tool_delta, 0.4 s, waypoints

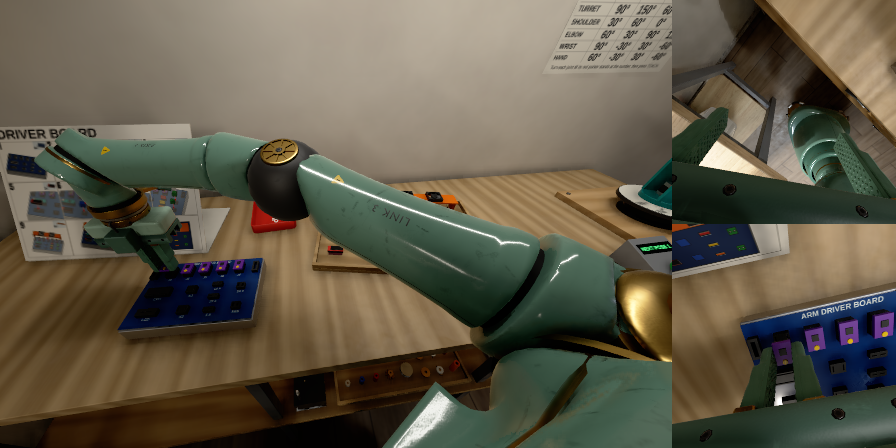R -337 343 287, 0 100 -1, 99 0 10, 17. L -491 179 -37, 0 100 0, 79 0 61, 110. Base. Head -38 40. Camera 415, 0 64 77, 100 0 0

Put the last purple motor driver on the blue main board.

R501500503500500500483 L500500500 B500500500
